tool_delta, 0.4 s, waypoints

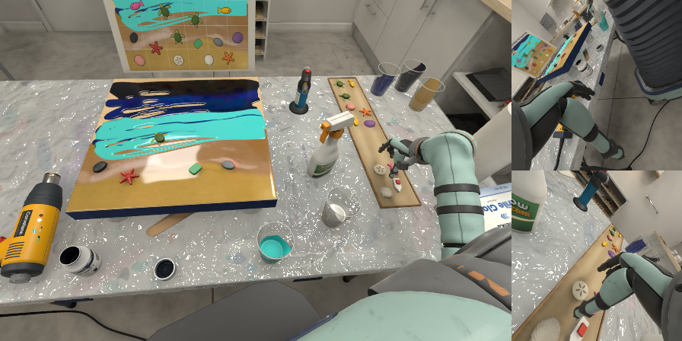R 405 560 423, 0 100 0, -8 0 100, 52, tips 12 -4 105, 12 84 105, 6 36 62. L -564 512 -90, 6 100 -5, -66 0 -75, 81, tips 13 16 100, 18 -95 101, 3 -95 102. Base. Head -25 50. Camera 613, 4 83 56, 100 -5 0

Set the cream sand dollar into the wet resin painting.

R500500501500500500502t500498499i500495498m500500500 L500500500t500500500i500500500 B500500500 E501500
